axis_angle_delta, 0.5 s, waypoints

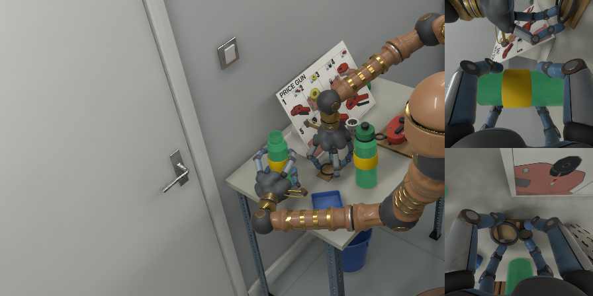R 615 -112 24, 0 0 -100, -74 -67 0, 67, tips 0 -54 179, 30 0 179, 0 32 179, -55 0 179. L 726 55 118, 45 -89 0, -63 -32 -71, 104, tips 0 63 178, 58 1 178, -1 -60 178, -64 -1 178. Base. Camera -222 1047 1363, 60 -48 -64, -73 -66 -19

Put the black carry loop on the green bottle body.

right position: 0.0 0.0 0.6; gripper: 5.1; thumb: 0.0 0.5 -0.1; index: -0.8 0.0 -0.3; middle: 0.0 -0.5 -0.2; ring: 0.7 0.0 -0.2
left position: 0.0 0.0 0.0; rotation: -0.19 0.04 0.98 0.2; gripper: 8.9; thumb: 0.0 -1.2 -0.2; index: -1.5 -1.1 -0.3; middle: 1.1 1.6 -0.4; ring: 1.6 1.0 -0.3
base: 0.0 0.0 0.0
